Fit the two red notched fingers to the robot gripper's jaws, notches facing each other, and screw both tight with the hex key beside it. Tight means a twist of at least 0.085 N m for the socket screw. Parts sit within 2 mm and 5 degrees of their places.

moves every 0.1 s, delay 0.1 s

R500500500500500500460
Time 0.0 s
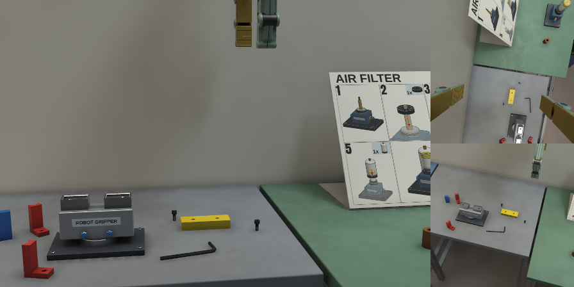C512 R518508494500600500515500401176e577368408

R497501497500500500460
R492504493500501500460
R482510485500501500460
R471516477500502500460
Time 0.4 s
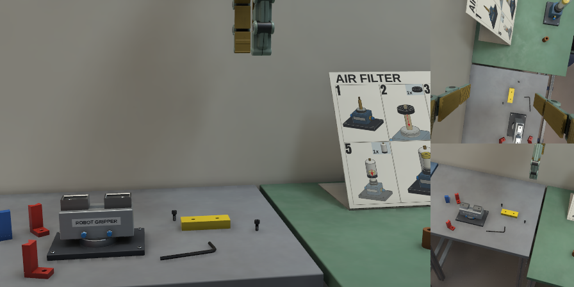C512 R515509492500600500514500401146e576368407

R464522470500503500460
R461525468500503500460
R461526468500504501460
R462525468500504501460
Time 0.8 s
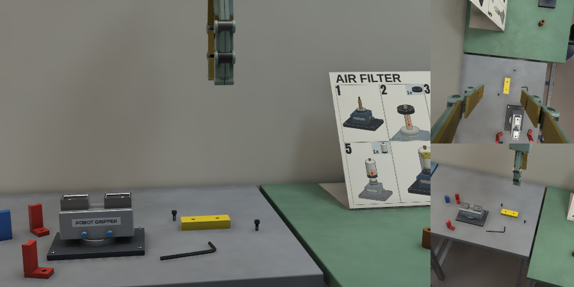C512 R500519479501600501510500401088e567371405

R463524467500504501460
R462524467500505501473
R461525467499505501500
R461526468499505502500
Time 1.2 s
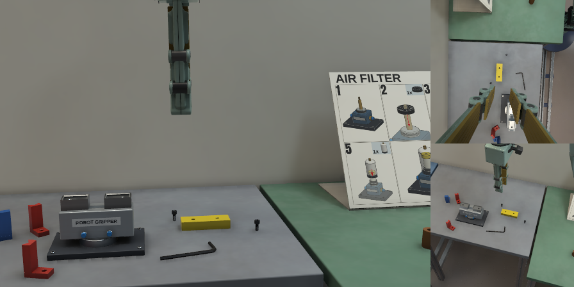C512 R483529465502600501503501400040e555375401

R462527468499505502500
R463525467500505502500
R463524468500505502500
R463523468499504502500
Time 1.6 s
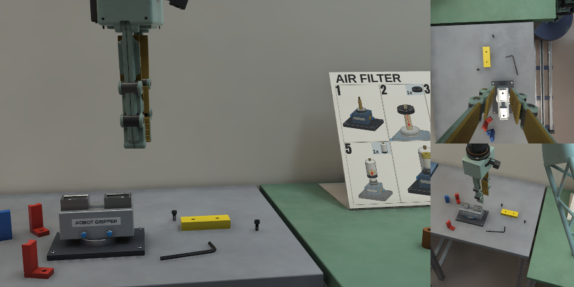C512 R466541451502600501495501400040e542382397

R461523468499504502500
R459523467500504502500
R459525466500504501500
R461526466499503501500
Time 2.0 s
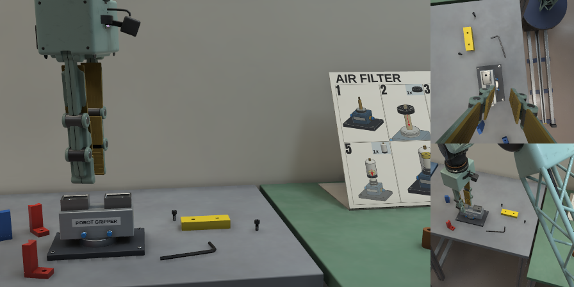C512 R449551436502600501488501401040e529389392

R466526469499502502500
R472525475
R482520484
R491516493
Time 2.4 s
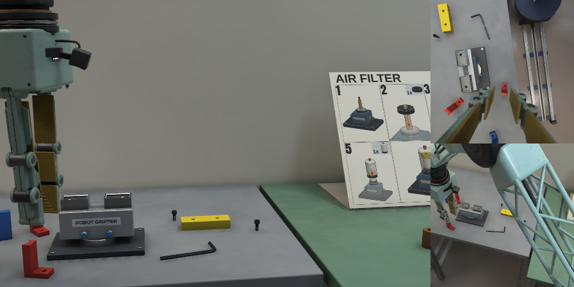C512 R436562424502600501486501401040e516399386

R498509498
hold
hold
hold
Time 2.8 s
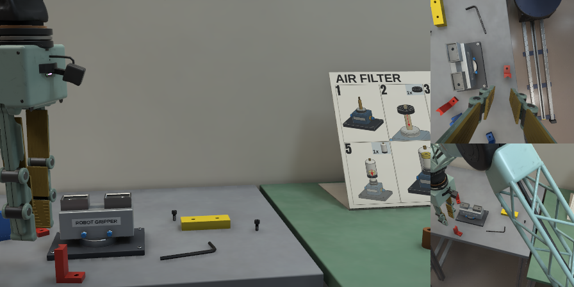C512 R435565423501600500486500401040e514402386

R501501500
R506501498500499500500
R513500496500497500500
R522500493500494500500
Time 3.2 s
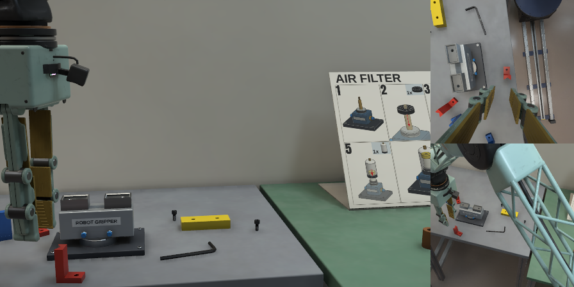C512 R436565422500600500487500401040e514401386

R527501491500491500500
R523501493500493500500
R516501496500497500500
R507501498
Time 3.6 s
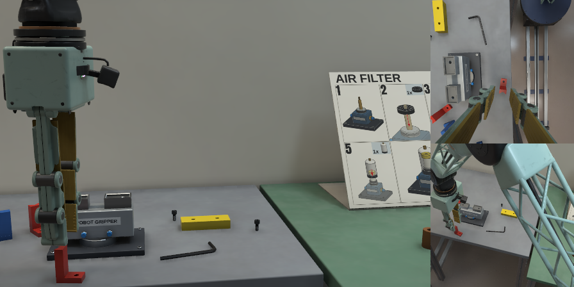C512 R447566419499600501497501400040e520394385

hold
hold
hold
R500501500500500499496
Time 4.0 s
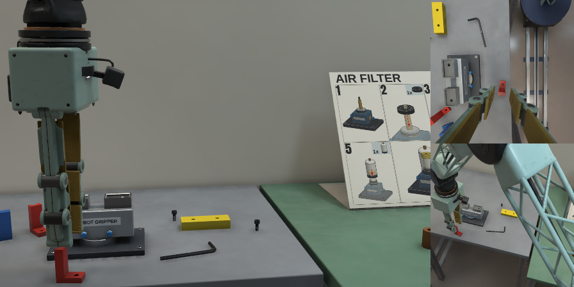C512 R447566419500600501497501400040e520394384

R500504500
R500509500
R500517500
R500524501500500499500
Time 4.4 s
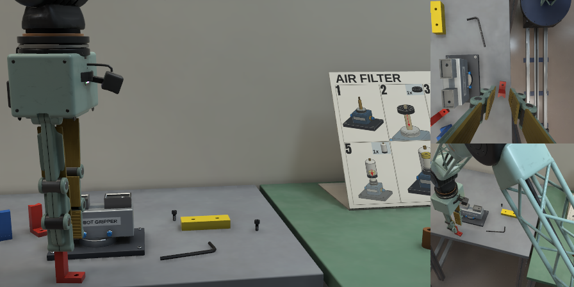C512 R447570419500600501497501400036e518397385

R500526500
R500522500
R500515500
R500510500500499501464
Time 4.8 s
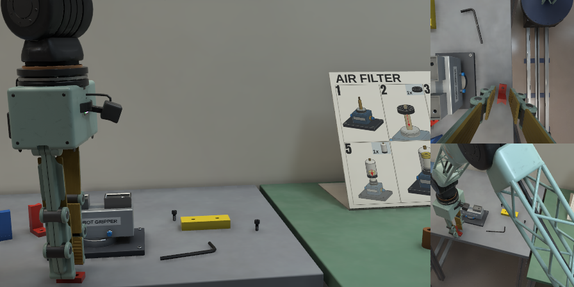C512 R447579419502600500497500400036e514402387

hold
R501500500500500500500
hold
hold
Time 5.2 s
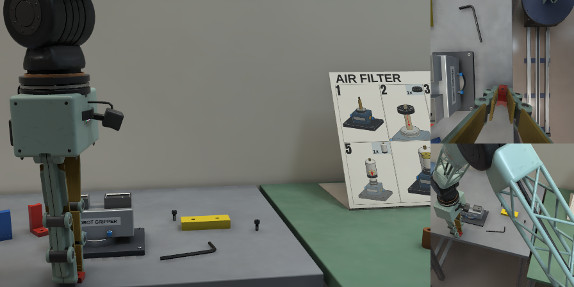C512 R447580419502600500498500400020e513404388

hold
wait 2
R500494502
R502486505
R506474514500498500500
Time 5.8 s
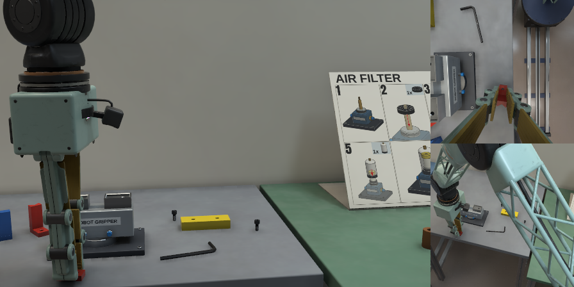C512 R447579420502600500498500400019e513403388

R511467523500496500500
R514463530499495500500
R514464535499494500500
R514467539500493500500
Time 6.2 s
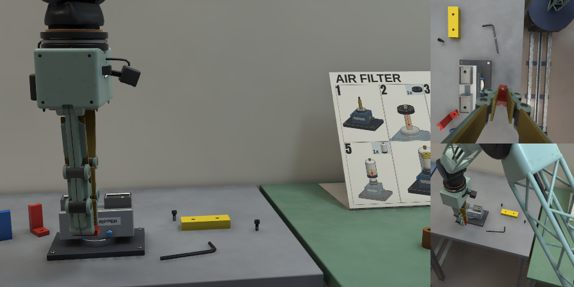C512 R453562432500600500505500400019e525393392

R514472541501494499500
R513484539501495499500
R511496534501497499500
R506506522
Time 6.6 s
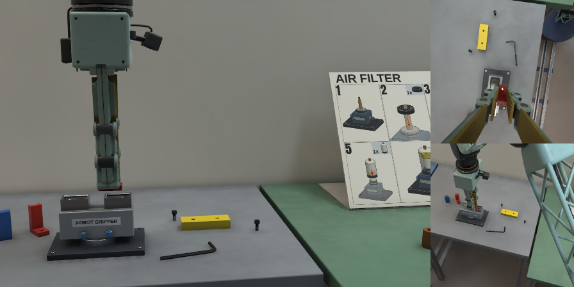C512 R459555449500600499513499401019e531392400

R503508510
R500506503
R500502501501499500500
hold
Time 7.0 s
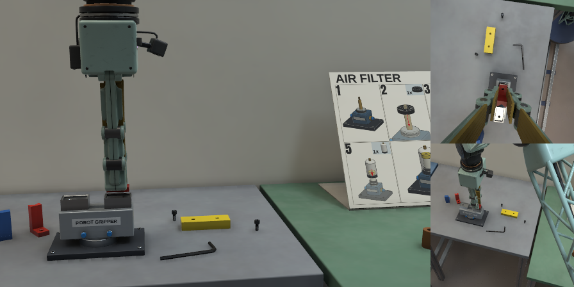C512 R459557452500600500513500401019e531393401

hold
hold
R500502499
R500505499
R500506499
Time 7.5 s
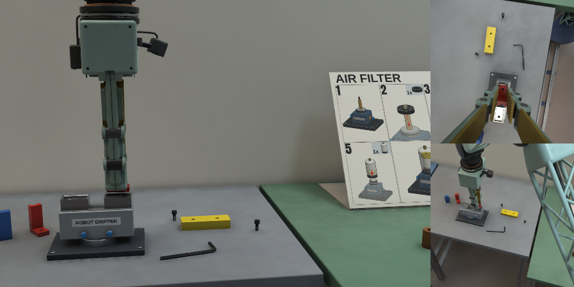C512 R459557451500600500514500401019e531393401

R500505499
R500504500
R500503500
R500503500
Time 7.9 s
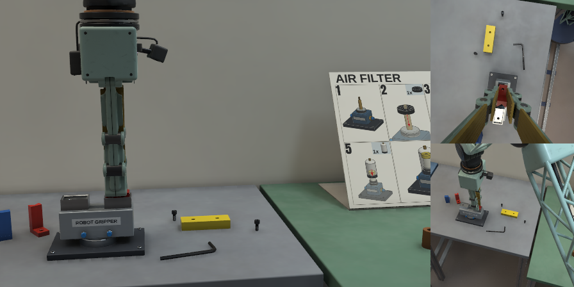C512 R459559451500600500514500401019e530394402

hold
hold
R500501500500500500520
hold
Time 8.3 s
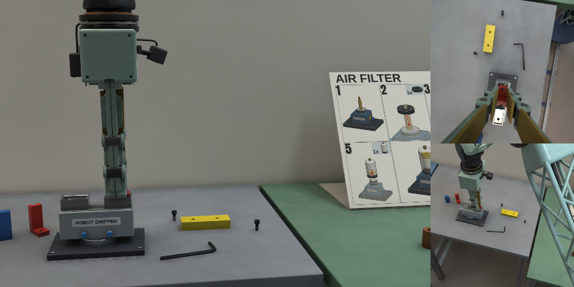C512 R459560451500600500514500401019e530395402

R500500500
hold
hold
hold
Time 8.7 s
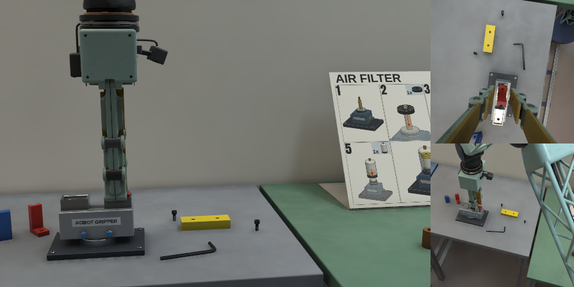C512 R459560451500600500514500401040e530395402

R500496500
R500488500
R494477502500503500500
R484467506500507500500
R471470511500515500500
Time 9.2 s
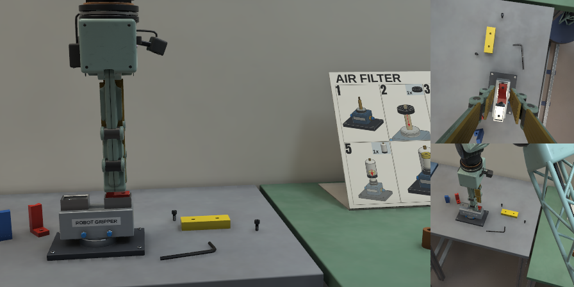C512 R458555451500600501512501401040e531392401

R458484515500524500500
R448498519499532500494
R445503521499536500500
R448508521500537501500
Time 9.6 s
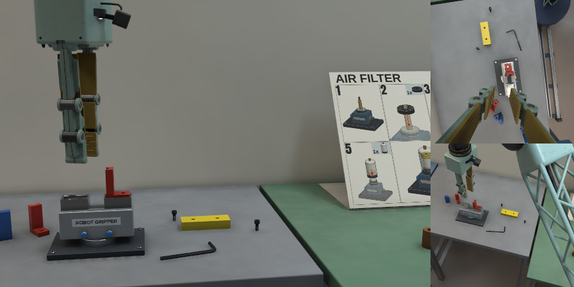C512 R442546457501600500479500402040e525399402

R452520519501535501500
R465534514502529502500
R483542506502521502500
R495536501502513503500
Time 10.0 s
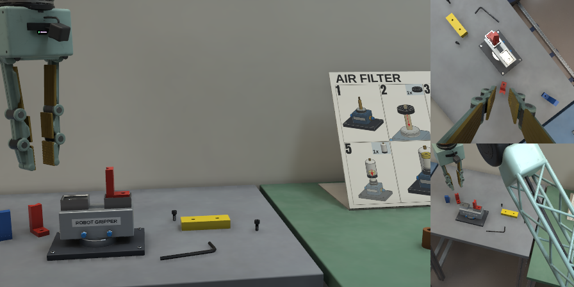C512 R423554465503600499434501425034e512420408

R499526501501506503500
R500513501
hold
hold
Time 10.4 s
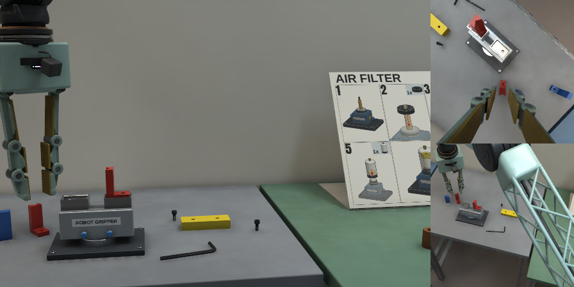C512 R422565466501600499425500434034e509426410

hold
hold
R499502500500500500496
R499506500
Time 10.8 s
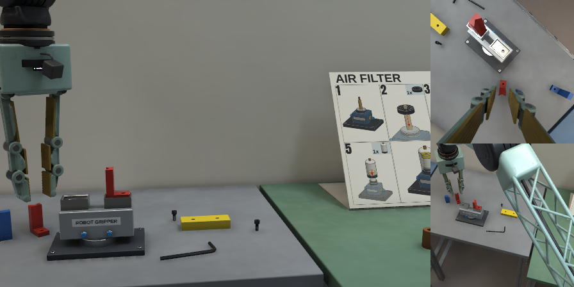C512 R422565466500600500425500433034e509425410

R499514499501499500500
R500523499501498500506
R500527499
R500526500
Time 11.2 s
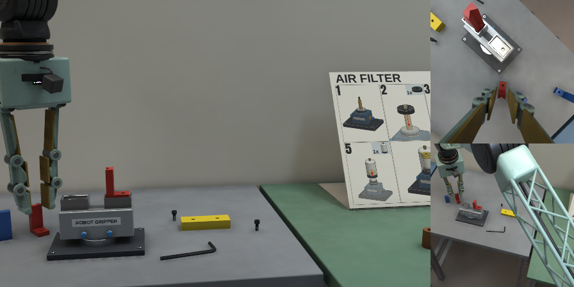C512 R421573465501600500427501432030e508428410

R500519500
R500513500
R500507500500500500470
R500502500
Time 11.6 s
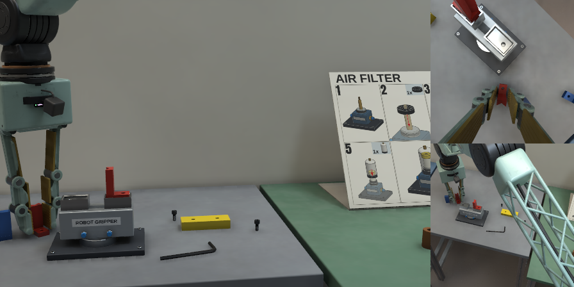C512 R421581465501600500427501432021e506434411

hold
hold
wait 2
R500493500500502500500
R502484499500507500500
